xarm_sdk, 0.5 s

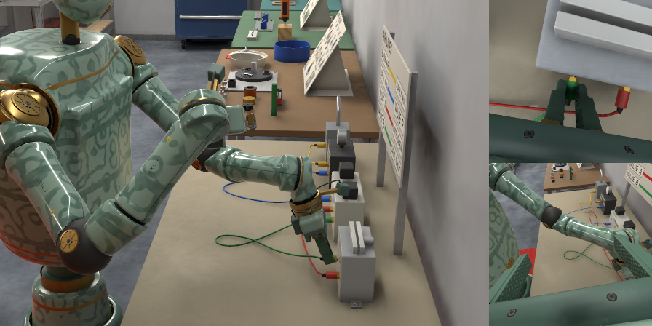R 429 -128 390, -14 90 -40, 97 21 13, 110. L 620 40 52, 36 7 -93, 20 -98 0, 14. Base. Camera 819 -1400 851, -24 90 -37, 97 26 0
right.set_servo_cartesian([428.6, -127.9, 389.9, 161.7, -65.1, 119.1])
right.set_gripper_position(850)
left.set_servo_cartesian([619.8, 39.5, 52.4, -180.0, -21.7, 11.4])
left.set_gripper_position(105)
base.move(0.0, 0.0, 0.0)

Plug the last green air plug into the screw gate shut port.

right.set_servo_cartesian([428.9, -127.8, 389.9, 161.7, -65.0, 119.1])
left.set_servo_cartesian([632.3, 42.7, 52.4, -180.0, -22.2, 11.4])
left.set_gripper_position(0)
base.move(-0.2, 0.0, 0.0)
